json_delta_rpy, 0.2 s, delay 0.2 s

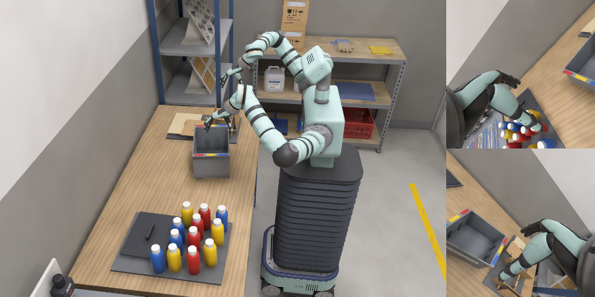R 433 -95 432, 1 0 -100, 100 0 1, 81, tips 13 -10 103, 18 89 104, 3 90 105. L 444 276 424, 1 -1 -100, -100 0 -1, 81, tips 13 10 103, 18 -89 104, 3 -90 105. Base. Camera 246 1574 1307, 11 -79 -60, -99 -13 -1

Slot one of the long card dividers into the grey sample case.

{"right": {"position": {"x": 1.1, "y": -1.2, "z": -0.5}, "rotation": {"roll": 0.0, "pitch": 0.1, "yaw": 0.0}}, "left": {"position": {"x": 1.1, "y": -1.2, "z": -0.1}}}
